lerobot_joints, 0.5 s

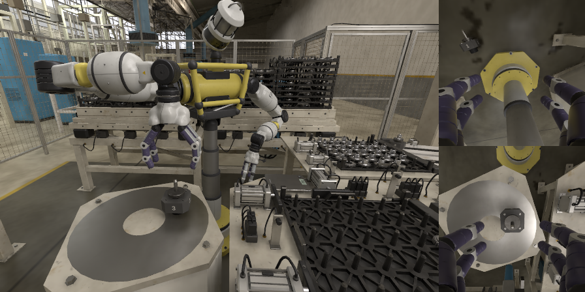R joints 121 75 -113 124 101 -92 -5, 512 -520 1001, 0 0 -100, 61 79 0, 141, tips 29 -83 235, 29 84 235, -29 83 234, -29 -83 235. L joints -1 58 -66 137 -153 70 29, 148 248 516, -6 -24 -97, 73 -67 12, 158, tips 30 92 235, 29 -92 235, -29 -92 235, -29 91 234. Torso joints 623. Camera 1236 -818 1341, -76 55 -34, 59 81 0
{"right_j1.pos": 121.5, "right_j2.pos": 75.4, "right_j3.pos": -112.8, "right_j4.pos": 123.9, "right_j5.pos": 100.7, "right_j6.pos": -92.2, "right_j7.pos": -5.0, "right_grip.pos": 70, "right_thumb_x.pos": 29.5, "right_thumb_y.pos": -82.9, "right_thumb_z.pos": 234.9, "right_index_x.pos": 29.5, "right_index_y.pos": 83.6, "right_index_z.pos": 234.6, "right_middle_x.pos": -29.5, "right_middle_y.pos": 83.5, "right_middle_z.pos": 234.2, "right_ring_x.pos": -29.5, "right_ring_y.pos": -83.1, "right_ring_z.pos": 234.5, "left_j1.pos": -1.5, "left_j2.pos": 57.9, "left_j3.pos": -65.6, "left_j4.pos": 137.5, "left_j5.pos": -153.0, "left_j6.pos": 69.7, "left_j7.pos": 28.7, "left_grip.pos": 78, "left_thumb_x.pos": 29.8, "left_thumb_y.pos": 92.0, "left_thumb_z.pos": 234.8, "left_index_x.pos": 29.5, "left_index_y.pos": -91.6, "left_index_z.pos": 234.5, "left_middle_x.pos": -29.5, "left_middle_y.pos": -91.9, "left_middle_z.pos": 234.7, "left_ring_x.pos": -29.5, "left_ring_y.pos": 91.4, "left_ring_z.pos": 234.5, "t1.pos": 623.0}

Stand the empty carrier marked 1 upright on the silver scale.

{"right_j1.pos": 121.5, "right_j2.pos": 75.3, "right_j3.pos": -112.8, "right_j4.pos": 123.9, "right_j5.pos": 100.6, "right_j6.pos": -92.2, "right_j7.pos": -4.9, "right_grip.pos": 70, "right_thumb_x.pos": 29.5, "right_thumb_y.pos": -82.8, "right_thumb_z.pos": 235.0, "right_index_x.pos": 29.5, "right_index_y.pos": 83.7, "right_index_z.pos": 234.5, "right_middle_x.pos": -29.5, "right_middle_y.pos": 83.7, "right_middle_z.pos": 234.4, "right_ring_x.pos": -29.5, "right_ring_y.pos": -83.3, "right_ring_z.pos": 234.5, "left_j1.pos": -6.6, "left_j2.pos": 58.6, "left_j3.pos": -64.0, "left_j4.pos": 137.6, "left_j5.pos": -156.8, "left_j6.pos": 67.8, "left_j7.pos": 32.9, "left_grip.pos": 78, "left_thumb_x.pos": 29.7, "left_thumb_y.pos": 92.2, "left_thumb_z.pos": 234.8, "left_index_x.pos": 29.5, "left_index_y.pos": -91.9, "left_index_z.pos": 234.5, "left_middle_x.pos": -29.5, "left_middle_y.pos": -92.2, "left_middle_z.pos": 234.7, "left_ring_x.pos": -29.5, "left_ring_y.pos": 91.8, "left_ring_z.pos": 234.4, "t1.pos": 623.3}
